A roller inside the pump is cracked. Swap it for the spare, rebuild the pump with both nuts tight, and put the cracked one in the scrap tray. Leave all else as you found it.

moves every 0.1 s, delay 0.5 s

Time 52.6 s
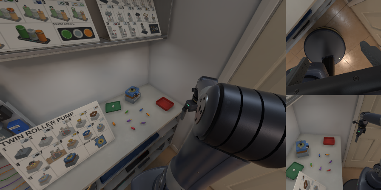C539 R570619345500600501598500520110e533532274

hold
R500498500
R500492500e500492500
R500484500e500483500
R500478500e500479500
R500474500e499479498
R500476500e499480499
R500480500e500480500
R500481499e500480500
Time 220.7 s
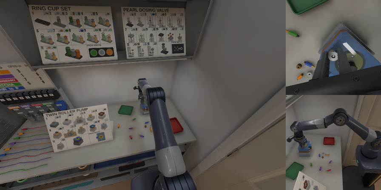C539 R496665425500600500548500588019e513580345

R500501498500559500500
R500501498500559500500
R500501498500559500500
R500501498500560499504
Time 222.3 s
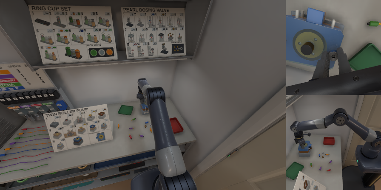C539 R496665425500600500420500440019e513581345

R500500499500475500508
R500500499499453500500
R501499499499444501500
R501499499500442501500
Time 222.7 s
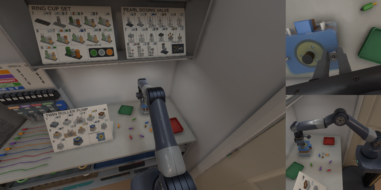C539 R496665425500600500410500457019e513581345

R501499499500441501500
R501499499500441500500
R501499499500442500500
R500499499499442500500
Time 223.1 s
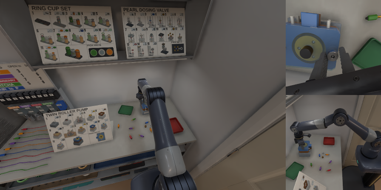C539 R496666425500600500440500420027e513581345

R501499499499441501500
R501499499500441501500
R501499499500441501500
R500499499500442500500
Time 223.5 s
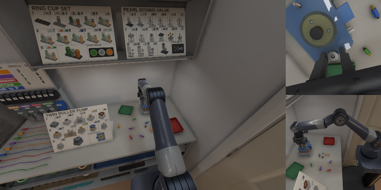C539 R496666425500600500524500403027e513580345

R501500499500442500500
R501499499499442500500
R501499499499442500500
R500499499500441501500
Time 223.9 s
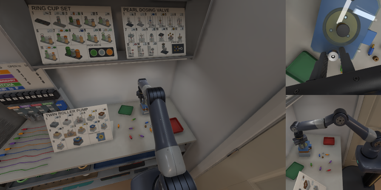C539 R496666425500600500591500458027e513580345

R500499499500441501500
R501499499500441500500
R501500499500442500500
R500499499500442500500
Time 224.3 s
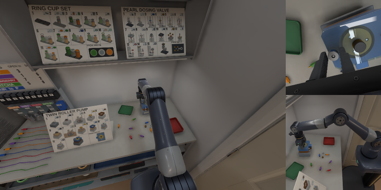C539 R496666424500600500590500544027e513581345

R500499499500441500500
R501499499499442501500
R501499499499442501500
R501499500500441500500
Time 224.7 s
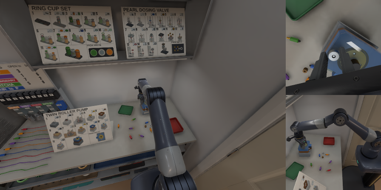C539 R496666424500600500522500598027e513580345

R500499500500441500500
R500499499500446501500
R501500499500466501500
hold
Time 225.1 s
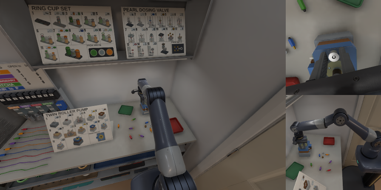C539 R496666424500600499438500578027e513581345

hold
R500499499500500500500
hold
R501499499500504500485
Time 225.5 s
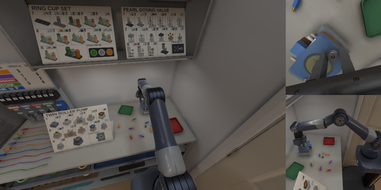C539 R496666424500600500400500508027e513581345

R501499499501525500500
R501499499501547500500
R500499499500557500500
R501499499500558500500
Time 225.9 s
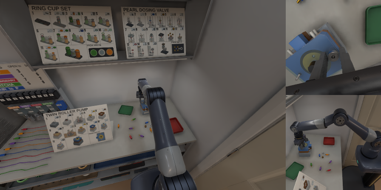C539 R496666425500600500400500504027e513581345

R501499499500558499500
R501499499500559499500
R501499499500559500490
R501499499500558500500
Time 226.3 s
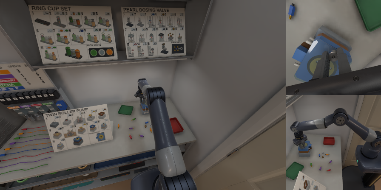C539 R496666425500600500419500559019e513581345

R501499499500559499500
R501499498500559499500
R501499498500558499500
R501499498500558499500
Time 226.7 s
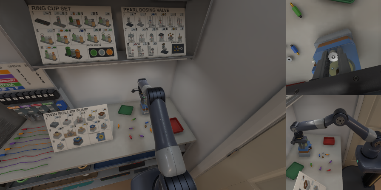C539 R496666425500600500495500600018e513581345

R501499498500558499500
R501499498500558499500
R501499498500559499500
R500499498500559499500
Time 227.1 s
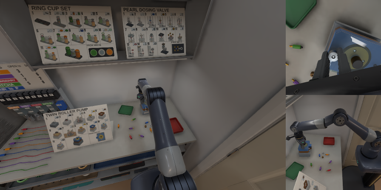C539 R496666425500600500575500566018e513581345

R500499498500559499500
R500499498500558499500
R500499498500558499500
R500499498500557499500
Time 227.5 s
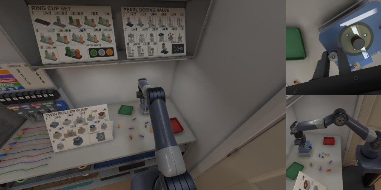C539 R496666425499600500599501484018e513581345

R500499498500559499500
R500499498500559499500
R500499498500558499500
R500499499500558499500
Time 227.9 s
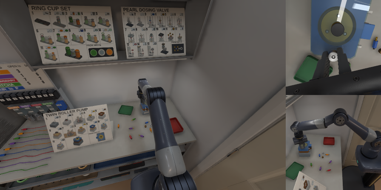C539 R496666425499600500549501413018e513581345

R500499499500559499500
R500499499500554499500
R500499499500534499500
hold
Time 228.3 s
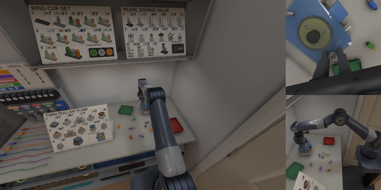C539 R496666425500600500463500407018e513581345

hold
R500499499500500500500
hold
R500499499500496500510
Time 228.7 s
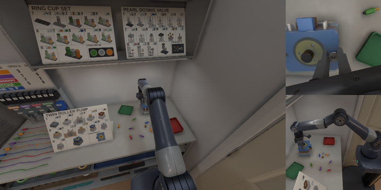C539 R496666425500600500410500456018e513581345

R500499499500475500509
R500499499500453500500
R501499499500444500500
R501499499500441501500
R501499499499441501500
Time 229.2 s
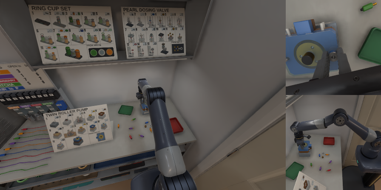C539 R496666425500600500411500455021e513581345

R501499499499441500500
R501499499500442500500
R501499499500442501500
R501499499500442501500
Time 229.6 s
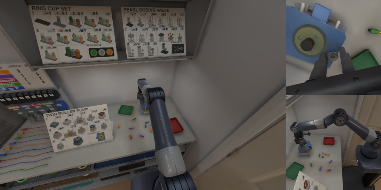C539 R496666425500600500469500405027e513581345

R501500499500442500500
R500499499499441500500
R500499499499441500500
R501499499500441501500
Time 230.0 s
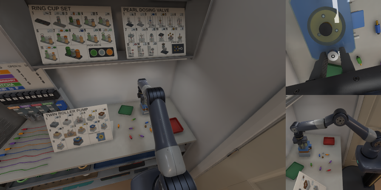C539 R496666425500600500555500416027e513581345

R501499499500442501500
R501499499500442500500
R500500499499442500500
R500499499499442500500
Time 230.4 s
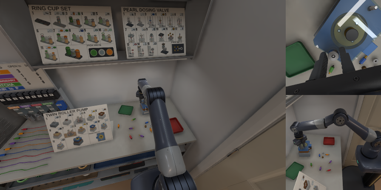C539 R496666424500600500600500491027e513581345

R501499499500442501500
R501499499500442501500
R501499499500442500500
R500499499500441500500
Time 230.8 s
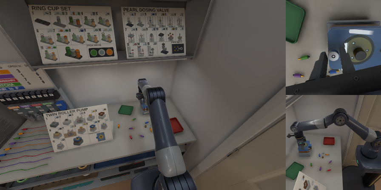C539 R496666425500600500570500572027e513581345

R500499499500441501500
R501499499500441501500
R501499500500442500500
R501499499500442500500
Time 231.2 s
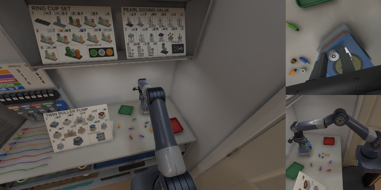C539 R496666424500600500489500599027e513581345

R500500499500446500500
R501499499500467500500
R501499499500488500500
hold
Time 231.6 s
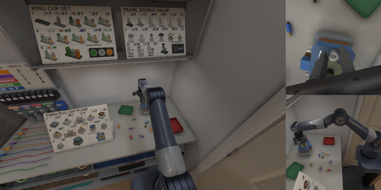C539 R496666425500600500415500553027e513581345

hold
R500499499500525500485
R500499499500550500500
R500500499500558500500
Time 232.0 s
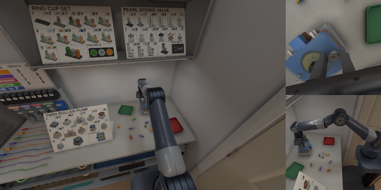C539 R496666424500600500400500504027e513581345

R501500499501557500500
R501500499501559499500
R501500499500559499500
R501500499500559500490
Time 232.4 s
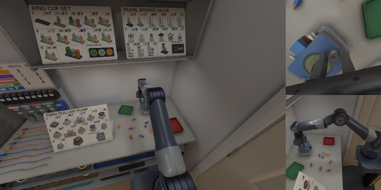C539 R496666424500600500408500540020e513581345

R501500499500558500500
R501500499500558499500
R501500498500559499500
R501500498500559499500
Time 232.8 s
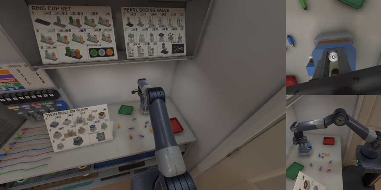C539 R496666425500600500473500596018e513581345

R501500498500557499500
R501500498500558499500
R501500498500559499500
R501500498500559499500
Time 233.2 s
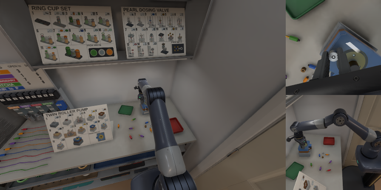C539 R496666425500600500559500581018e513581345

R501500498500559499500
R500500498500559499500
R500500498500559499500
R500500498500558499500
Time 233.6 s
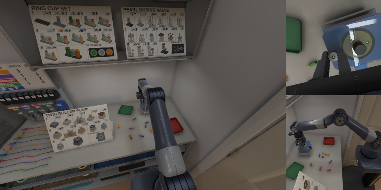C539 R496666425500600500600500506018e513581345

R500500498500558499500
R500500498500558499500
R500500498500558499500
R499500498500558499500
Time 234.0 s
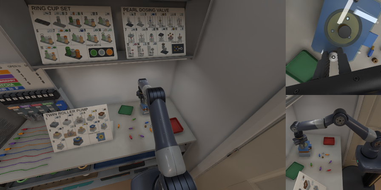C539 R496666425499600500567500426018e513581345

R499500499500558499500
R500500499500558499500
R500500499500554499500
R500500499500533499500
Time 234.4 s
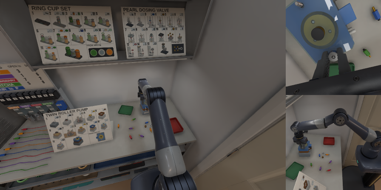C539 R496666425499600500484500401018e513581345

R500499499500512500500
hold
hold
R500499499500477500510
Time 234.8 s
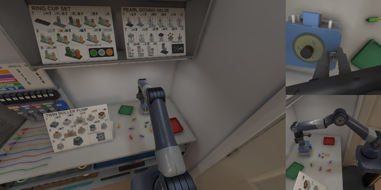C539 R496666425500600500415500448018e513581346

R500499499500453500509
R500499499500446500500
R501499500500445501500
R501499499500444501500
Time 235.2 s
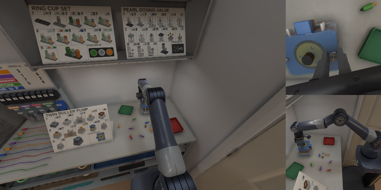C539 R496666424500600500410500457018e513581345

R501500499500445500500
R500499499500445500500
R500499499499445500500
R501499499499445500500
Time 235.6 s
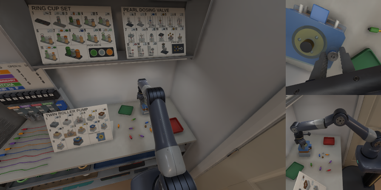C539 R496666425500600500465500406027e513581345

R501500499500445501500
R501499499500445501500
R501499499500446500500
R501499499499446500500
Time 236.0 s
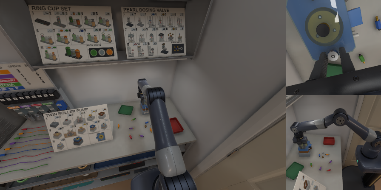C539 R496666425500600500546500411027e513581345

R501499499499444500500
R500499499500445501500
R500499499500445501500
R501499499500446500500
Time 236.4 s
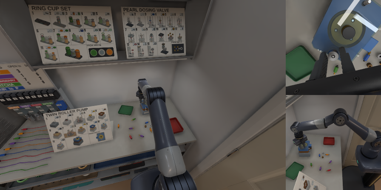C539 R496666425500600500597500475027e513581345

R501500499500445500500
R500499499500444500500
R501499499499449500500
R501499499500469500500
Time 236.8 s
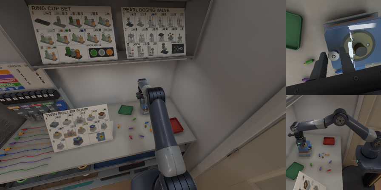C539 R496666424500600500583500556027e513581345

hold
hold
R500499499500500500500
hold
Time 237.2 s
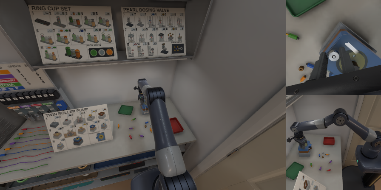C539 R496666424500600500516500599027e513581345

R501499499500504500473
R501499499500524500500
R501499500500544500500
R501500499500553500500
R501500498500554500500
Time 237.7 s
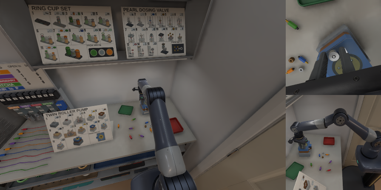C539 R496666424500600500506500600027e513581345

R501499498500555500500
R501499498500555499500
R501499498500555499500
R500499498501555499500
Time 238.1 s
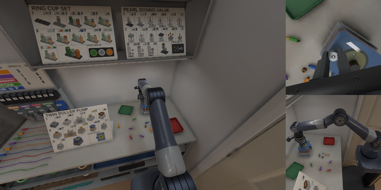C539 R496666425500600500558500581018e513581345

R500499498501555499500
R500499498500555499500
R500499498500554499500
R500499498500555499500
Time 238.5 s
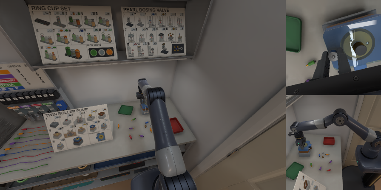C539 R496666425500600500599500511018e513581345

R500499498500556499500
R500499498500553500500
R500499498500540500500
R500499498500526500500
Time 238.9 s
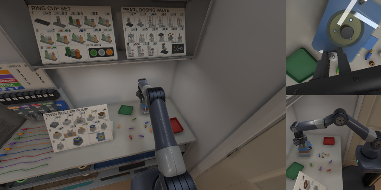C539 R496666425500600500575500434018e513581345

R501499499500492500500
hold
hold
R500499499500498500500
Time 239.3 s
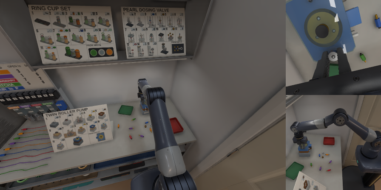C539 R496666425500600500511500401018e513581345

hold
R500499499500498500511
hold
hold
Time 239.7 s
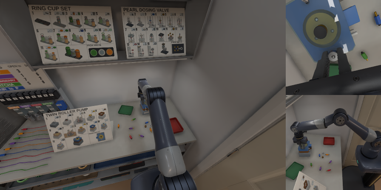C539 R496666425500600500517500401018e513581345

R501499499500500500500
R501493498500499500500
R502477496500498500500
R507469487500490500500
R516479468499472500500
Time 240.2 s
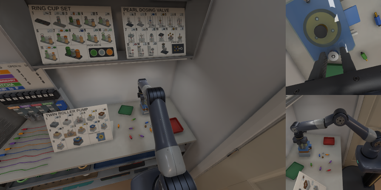C539 R496666425500600500518500402029e513581345

R523496454499458501500
R526513449500451501500
R525526451500449500500
R522535454499449500500
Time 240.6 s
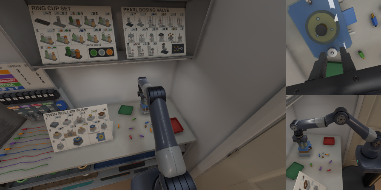C539 R497658422500600500525500403029e514575342

R521539457499451500500
R520541459499453500500
R517539464500458500500
R511534477500473500500
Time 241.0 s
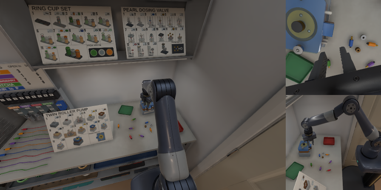C539 R508663402500600501582500443029e519559331

R505526489499487500500
R502514496
R501503499500499500500
hold
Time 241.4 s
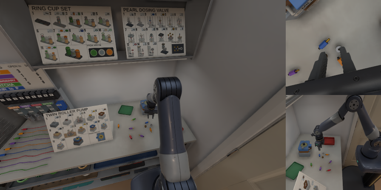C539 R516681385500600500600500510029e522558329

hold
R500507499
R499515499
R499517499500501500500
